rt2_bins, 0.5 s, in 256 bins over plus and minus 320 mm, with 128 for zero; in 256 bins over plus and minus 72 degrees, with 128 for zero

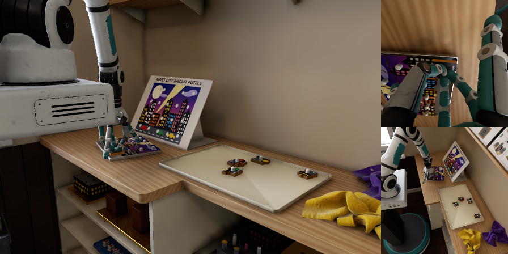R 364 355 43, 0 0 -100, -49 87 0, 7, tips 0 -12 146, 98 -32 141, 7 9 146, -7 9 145, -100 -32 140. Base. Camera -81 -649 371, 60 77 -23, 79 -62 0

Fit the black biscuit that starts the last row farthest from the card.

0 128 128 123 128 128 128 255 128 128 128 128 128 128 128 128 128 128 128 128 128 128 128 128 128 128
